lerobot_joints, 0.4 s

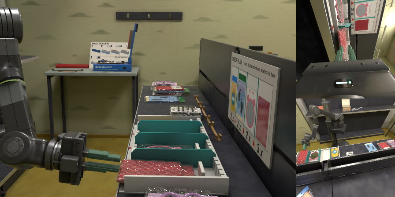R joints 123 71 72 -65 -63 124, -212 -712 36, 38 -92 -13, 5 -12 99, 14. Torso joints 479. Base. Camera -819 -1061 342, 89 39 -22, 40 -92 0
{"j1.pos": 122.5, "j2.pos": 70.6, "j3.pos": 71.5, "j4.pos": -65.2, "j5.pos": -63.3, "j6.pos": 124.0, "grip.pos": 13, "t1.pos": 478.6, "forward.pos": 0.0, "left.pos": 0.0, "turn_left.pos": 0.0}

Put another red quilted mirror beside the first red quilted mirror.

{"j1.pos": 121.7, "j2.pos": 71.2, "j3.pos": 70.0, "j4.pos": -64.8, "j5.pos": -62.4, "j6.pos": 124.7, "grip.pos": 13, "t1.pos": 478.6, "forward.pos": 0.1, "left.pos": -0.1, "turn_left.pos": 0.0}
